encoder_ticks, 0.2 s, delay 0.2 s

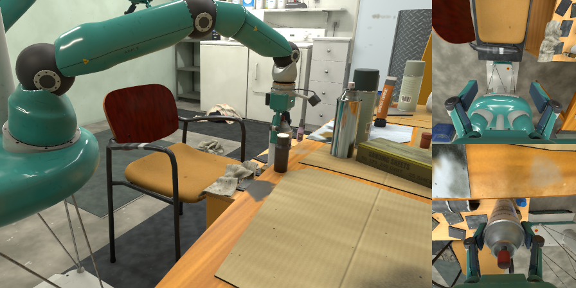R joints 31 53 53 -19 65 66, 555 -516 783, 0 0 -100, -100 0 0, 65. L joints -33 47 47 -17 97 32, 528 -9 1077, 0 0 -100, 0 -100 0, 96. Torso joints 480. Camera -329 -864 1087, 79 51 -33, 55 -84 1
2395,2656,2646,1828,2783,2804,65,1675,2580,2578,1855,3157,2414,96,480

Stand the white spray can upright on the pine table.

2367,2590,2617,1835,2882,2798,56,1676,2579,2580,1855,3156,2414,96,480
